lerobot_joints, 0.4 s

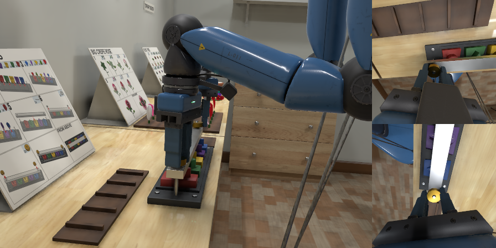R joints 12 -10 118 0 -108 59, 359 -278 807, 0 0 -100, 95 32 0, 31. L joints -22 -8 115 0 -108 6, 359 101 807, 0 0 -100, -28 -96 0, 31. Torso joints 669. Camera 264 846 1016, 11 -98 -19, -99 -12 5
{"right_j1.pos": 12.4, "right_j2.pos": -10.2, "right_j3.pos": 117.7, "right_j4.pos": -0.2, "right_j5.pos": -107.6, "right_j6.pos": 59.1, "right_grip.pos": 33, "left_j1.pos": -22.3, "left_j2.pos": -7.6, "left_j3.pos": 115.2, "left_j4.pos": 0.0, "left_j5.pos": -107.9, "left_j6.pos": 6.1, "left_grip.pos": 33, "t1.pos": 669.4}

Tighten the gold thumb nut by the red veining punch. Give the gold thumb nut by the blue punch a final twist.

{"right_j1.pos": 12.2, "right_j2.pos": -10.1, "right_j3.pos": 117.7, "right_j4.pos": -0.2, "right_j5.pos": -107.6, "right_j6.pos": 72.3, "right_grip.pos": 24, "left_j1.pos": -22.3, "left_j2.pos": -7.5, "left_j3.pos": 115.2, "left_j4.pos": 0.0, "left_j5.pos": -107.7, "left_j6.pos": 5.4, "left_grip.pos": 22, "t1.pos": 669.4}
